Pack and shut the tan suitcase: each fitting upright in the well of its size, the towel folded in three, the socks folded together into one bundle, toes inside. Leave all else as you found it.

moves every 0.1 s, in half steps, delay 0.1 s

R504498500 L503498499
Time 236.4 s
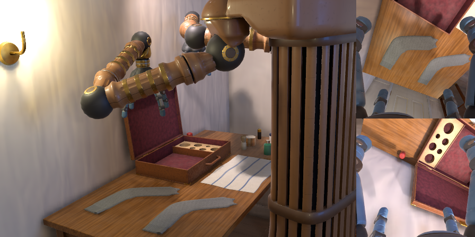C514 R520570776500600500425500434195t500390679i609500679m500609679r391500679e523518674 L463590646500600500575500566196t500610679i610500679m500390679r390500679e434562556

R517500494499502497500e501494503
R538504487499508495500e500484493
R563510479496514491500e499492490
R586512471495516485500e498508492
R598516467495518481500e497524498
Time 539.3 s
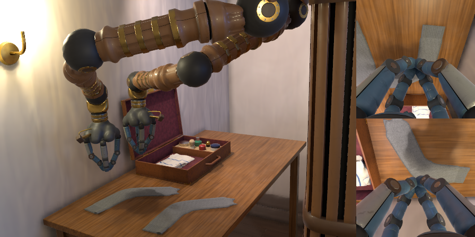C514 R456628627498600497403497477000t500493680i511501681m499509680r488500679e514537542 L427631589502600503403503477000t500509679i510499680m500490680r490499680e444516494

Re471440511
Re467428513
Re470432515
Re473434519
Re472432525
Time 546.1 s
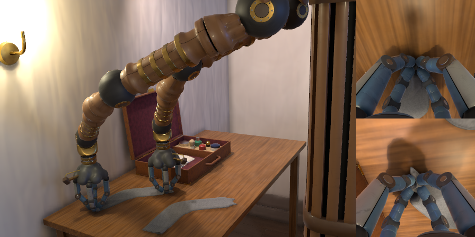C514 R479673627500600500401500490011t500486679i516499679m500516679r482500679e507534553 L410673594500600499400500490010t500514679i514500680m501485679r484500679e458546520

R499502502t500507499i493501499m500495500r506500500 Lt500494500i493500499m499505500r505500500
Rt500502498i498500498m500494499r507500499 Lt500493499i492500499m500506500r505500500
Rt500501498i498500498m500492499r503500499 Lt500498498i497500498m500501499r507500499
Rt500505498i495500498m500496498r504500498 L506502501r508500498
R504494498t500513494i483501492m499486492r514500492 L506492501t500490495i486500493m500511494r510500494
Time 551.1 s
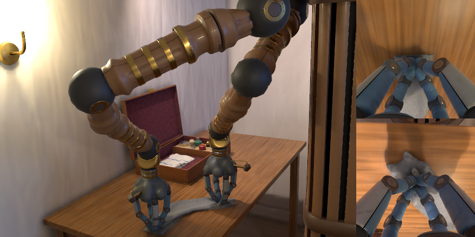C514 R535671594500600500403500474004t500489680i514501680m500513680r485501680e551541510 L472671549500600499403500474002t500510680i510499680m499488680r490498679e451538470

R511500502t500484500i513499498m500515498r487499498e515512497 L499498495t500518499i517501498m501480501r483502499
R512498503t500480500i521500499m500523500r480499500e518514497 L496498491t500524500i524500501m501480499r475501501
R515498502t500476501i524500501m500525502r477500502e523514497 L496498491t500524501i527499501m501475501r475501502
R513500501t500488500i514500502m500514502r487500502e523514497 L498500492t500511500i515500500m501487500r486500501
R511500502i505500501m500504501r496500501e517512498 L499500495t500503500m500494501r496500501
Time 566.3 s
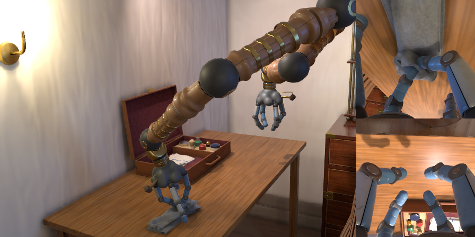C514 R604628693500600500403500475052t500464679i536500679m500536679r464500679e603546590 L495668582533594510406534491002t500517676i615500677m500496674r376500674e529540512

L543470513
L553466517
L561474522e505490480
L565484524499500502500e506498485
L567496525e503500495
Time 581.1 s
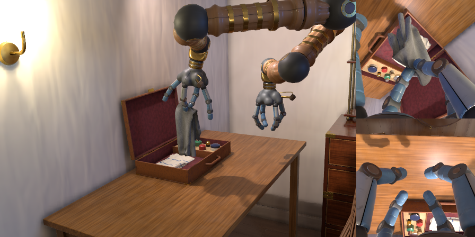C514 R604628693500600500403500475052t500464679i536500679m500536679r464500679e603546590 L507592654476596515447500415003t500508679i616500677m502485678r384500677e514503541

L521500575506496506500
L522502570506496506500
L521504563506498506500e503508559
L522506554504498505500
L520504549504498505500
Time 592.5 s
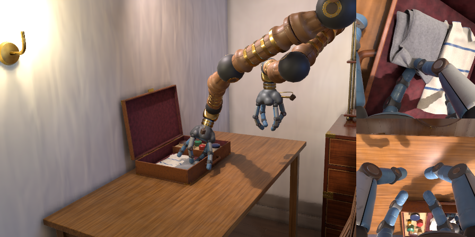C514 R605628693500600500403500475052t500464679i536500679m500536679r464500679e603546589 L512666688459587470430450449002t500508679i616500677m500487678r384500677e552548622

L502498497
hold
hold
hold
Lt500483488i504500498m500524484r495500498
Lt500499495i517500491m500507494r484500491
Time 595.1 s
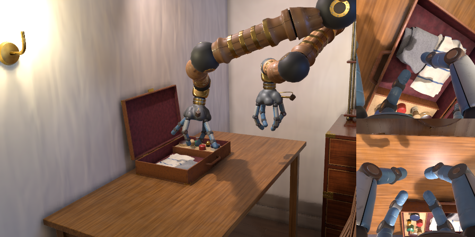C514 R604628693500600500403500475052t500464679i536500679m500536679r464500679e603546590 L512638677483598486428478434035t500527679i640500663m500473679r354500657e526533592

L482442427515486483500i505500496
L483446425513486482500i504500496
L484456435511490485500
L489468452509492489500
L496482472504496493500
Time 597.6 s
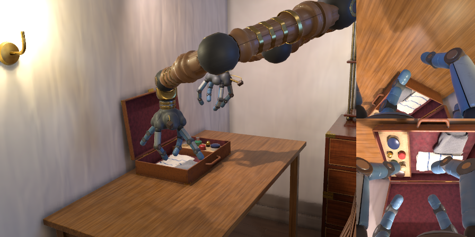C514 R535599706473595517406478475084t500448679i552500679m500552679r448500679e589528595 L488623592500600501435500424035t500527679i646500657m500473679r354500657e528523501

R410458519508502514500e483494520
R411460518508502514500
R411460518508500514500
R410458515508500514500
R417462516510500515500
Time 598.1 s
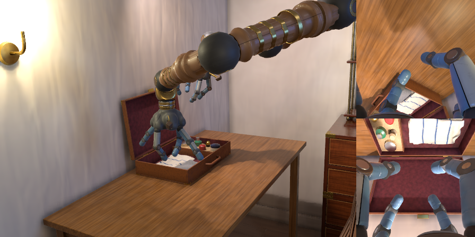C514 R509587711463590523409469474084t500448679i552500679m500552679r448500679e583524601 L487623592500600500436500424035t500527679i646500657m500473679r354500657e529522500

R425470517512500519500
R430476522510500519500e491514520
R429482526507500516500e484514532
R428492532506500513500e479514544
R428498537507500511500
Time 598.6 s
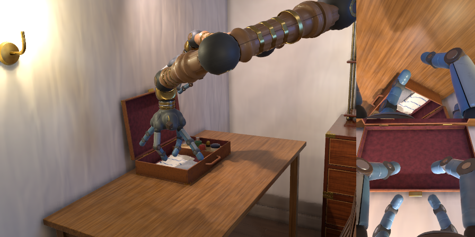C514 R486580717452582531413460471084t500448679i552500679m500552679r448500679e579523608 L487623592500600500436500424035t500527679i646500657m500473679r354500657e529522500

R440504535507500511500
R459506527506500510500
R480504514502500508500
R499502506
hold
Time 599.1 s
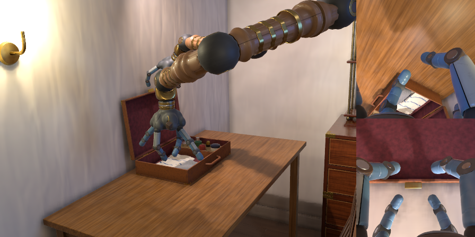C514 R473581724446577534416455470084t500448679i552500679m500552679r448500679e575525617 L487623592500600500436500424035t500527679i646500657m500473679r354500657e529522500

R504500500
hold
hold
R490524517502498501500
R481546528
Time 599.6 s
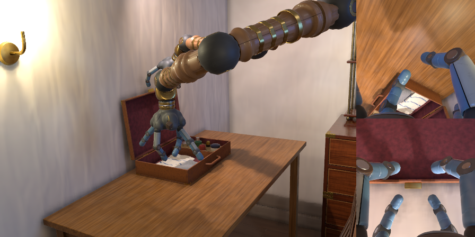C514 R472581725446577534416454469084t500448679i552500679m500552679r448500679e575526617 L487623592500600500436500424035t500527679i646500657m500473679r354500657e529522500

R488546521
R499530506
R505518499
R508512498
R505510499
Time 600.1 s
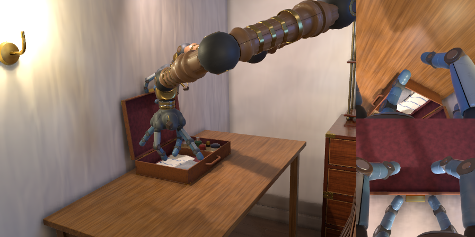C514 R470590728445576535417454468087t500448679i552500679m497554679r446503679e574530622 L487623592500600500436500424035t500527679i646500657m500473679r354500657e529522500

R508508498m504497500r503496499
R515506495m505496500r504496499
R523504488m506495499r505495499
R537504480m507494499r506494499
R548504473r507493499
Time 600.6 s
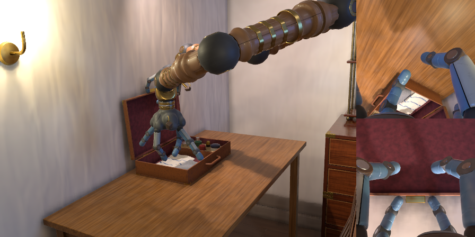C514 R473590726444575535417454468088t500448679i552500679m496556679r444503679e575531619 L487623592500600500436500424035t500527679i646500657m500473679r354500657e529522500

R557508466m508493499r507493499e524516463
R561514464r507493499
R556516468m508494499
R546516473m508494499r507494499
R527508486r507495499
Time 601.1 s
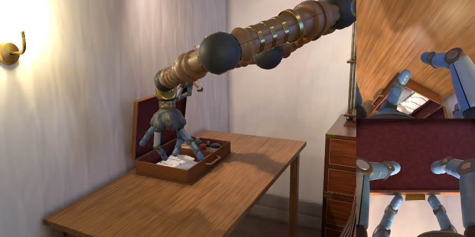C514 R487589717444574536418453468085t500448679i552500679m499552679r447499679e584535607 L488623592500600500436500424035t500527679i646500657m500473679r354500657e529522500

R508496498
R488490509
R474486517497500494500m503499500r502500500
R477484516488500481500m501501500r499501500
R483482513480500470500m498503501r496503501
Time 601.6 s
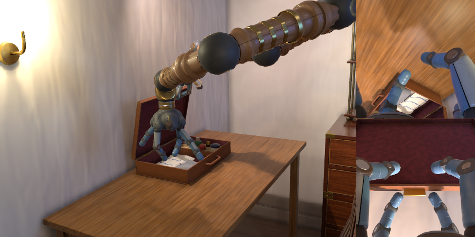C514 R485588718447578533415456469080t500448679i552500679m506548678r453496678e582532607 L487623592500600500436500424035t500527679i646500657m500473679r354500657e529522500

R492482509487500479500m495504501r495504501
Rm495503501
R507496500498500499500m497502500
hold
Rt500503500i497500500m499497500r503500500
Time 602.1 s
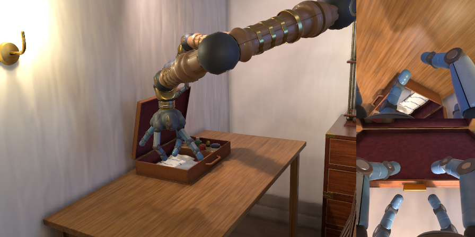C514 R484585719458587527410465473084t500448679i552500679m501551679r448500679e575522615 L487623592500600500436500424035t500527679i646500657m500473679r354500657e529522500

Rt500508500i491500500m499491500r509500500
Rt500512500i488500500m500488500r512500500
Rt500512500i488500500m500488500r512500500
Rt500506498i491500497m500491497r509500497
Rt500501500i498500500m500499500r502500500
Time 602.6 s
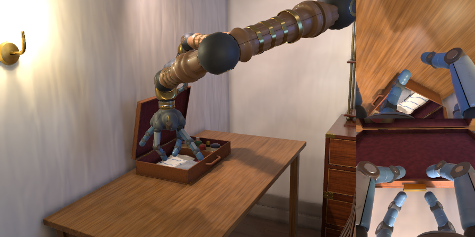C514 R484586720458587527410465473058t500462679i539500679m500539679r461500679e574522615 L487623592500600500436500424035t500527679i646500657m500473679r354500657e529522500

Rt500503499i496500499m500496499r504500499
R507500500t500511497i486500495m500486495r515500495
R512500495t500500501i499500500m500499500r501500500
R527502486499500497500t500505498i492500497m500493497r508500497
R541506477498500496500t500495502i507500503m500508503r492500503e515514479
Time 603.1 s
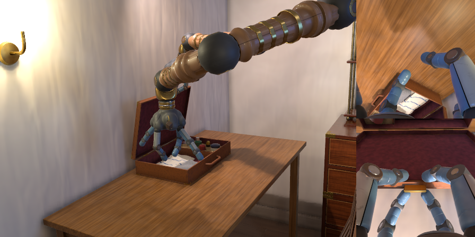C514 R485586719458587527410465473045t500467678i531500676m500531676r469500676e575522614 L487623592500600500436500424035t500527679i646500657m500473679r354500657e529522500

R556512468498500496500m500506503r493500503e522516466
R567518460498500496500i507500503m500508504r492500503e528512456
R575528455500500500500r495499502e544528445
R576538456505500507500m501503501r497498501e560546437
R573546459507500511500m501500500r499497500
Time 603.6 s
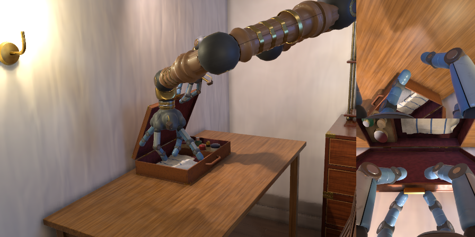C514 R502591708458587526410465472055t500464679i536500679m499538680r461502680e584527602 L487623592500600500436500424035t500527679i646500657m500473679r354500657e529522500

R566550462508500514500
R558550469508502514500m500499499r501497499
R547550474507502511500m500499499
R540556479507500508500r502498500
R537564480505500507500r501499500
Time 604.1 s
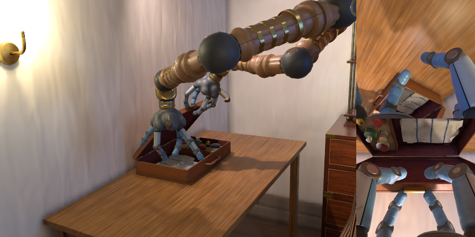C514 R517604698448578533415456470053t500463679i537500679m501536678r462499678e605542586 L488623592500600500436500424035t500527679i646500657m500473679r354500657e529522500

R537576480e557554489
R536590482m497502502r499502502
R531600483r498504503
R521604487m494506505r494505504
R517598491m496507504r494505503
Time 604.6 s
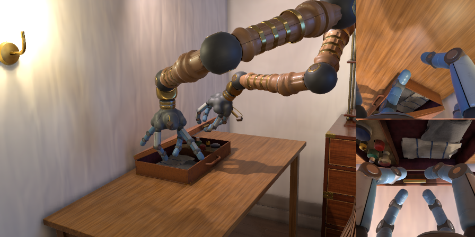C514 R528625692445576535417454469052t500463679i537500679m500534678r465498678e623556581 L488623592500600501436500424035t500527679i646500657m500473679r354500657e529523501

R521582487m500501500r499501500
R520572489e528534512
R516568493e523534516
R512558495e513526514
R505548499t500502500e506518513
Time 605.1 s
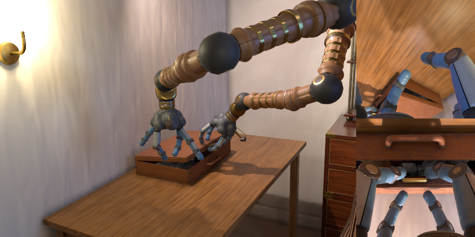C514 R532647690446577535416455469055t500462679i537500679m499537679r463500679e631566584 L488623592500600500436500424035t500527679i646500657m500473679r354500657e529522500

R503536499e501512510
R503526499t500503499m501500500e499508509
R503514499e497504505
Rt500504498r500499500e492500502
R502506501t500504498
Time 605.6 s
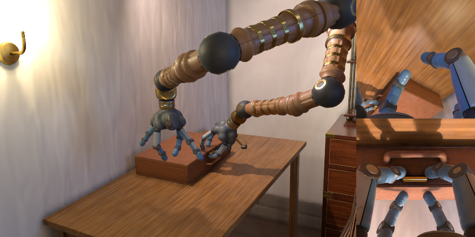C514 R533654689445576535417454469057t500462680i537500679m498538679r462502679e633570587 L488623592500600500436500424035t500527679i646500657m500473679r354500657e529522501

Rm503499500r501497500
Rt500504499m503498500
Rr502497500
R503506499t500505498m504498500
R510504494498500496500r502496500
R521502487497500494500
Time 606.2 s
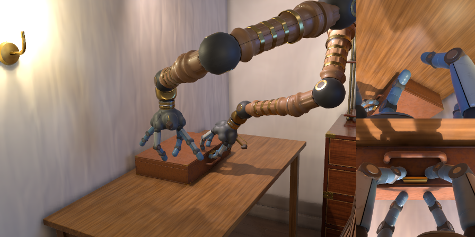C514 R533654689445576535417454469056t500463679i537500679m498538679r462502679e634571587 L487623592500600500436500424035t500527679i646500657m500473679r354500657e529523501

R534496478494500490500m505496499r503495499
R540484475491500488500m506495499
R532454481488500481500t500499501r504496499
R518422489486500476500t500497502m500499500r501500500
R512402495484500472500t500497501m497501500r499502500e411408485
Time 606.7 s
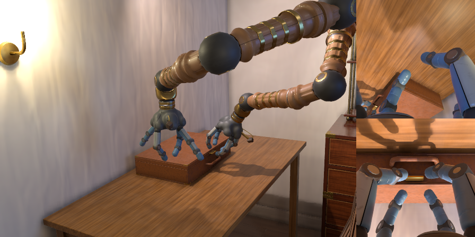C514 R540647684453584529412461471050t500466678i537500679m504535679r465497679e632563581 L488623592500600500436500424035t500527679i646500657m500473679r354500657e529523500

R511396497483500474500r499503500
R510410499487502479500r499502500
R509434501491502483500m499501500
R507462500
R506486501498500496500
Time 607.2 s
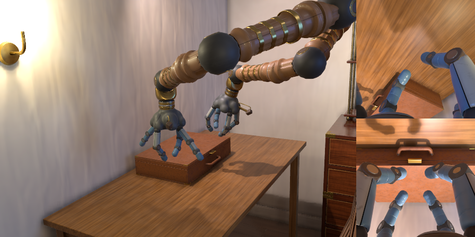C514 R543626682470593519406475475054t500463679i537500679m500536679r464500679e614541579 L487623592500600500436500424035t500527679i646500657m500473679r354500657e529522500

hold
hold
hold
hold
R503498499
hold
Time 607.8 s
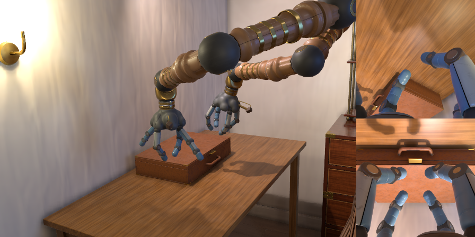C514 R543625682471594519406476475054t500463679i537500679m500537679r464500679e612540579 L487623592500600500436500424035t500527679i646500657m500473679r354500657e529522500

hold
hold
hold
hold
hold
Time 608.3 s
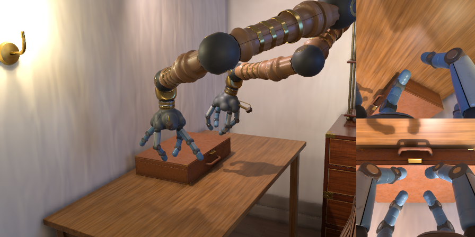C514 R543625682471594519406476475054t500463679i537500679m500537679r464500679e612540579 L487623592500600500436500424035t500527679i646500657m500473679r354500657e529522500

hold
hold
hold
hold
hold
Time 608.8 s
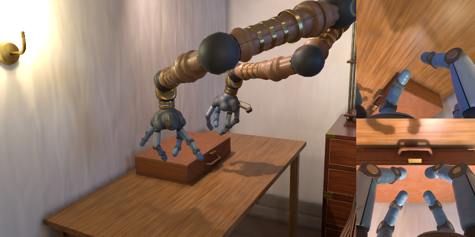C514 R543625682471594519406476475054t500463679i537500679m500537679r464500679e612540579 L487623592500600500436500424035t500527679i646500657m500473679r354500657e529522500

done
